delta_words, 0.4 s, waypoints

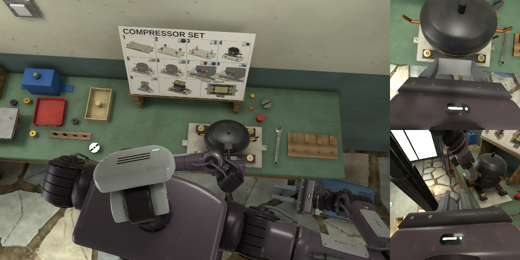R 274 1149 171, -89 40 23, 26 0 97, 24. L 115 1215 296, 3 86 50, 100 0 -6, 74. Base. Camera 1339, 0 95 32, 100 0 0

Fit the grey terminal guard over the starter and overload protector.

R right 0 L right 1 down 12 close 6 B500500500
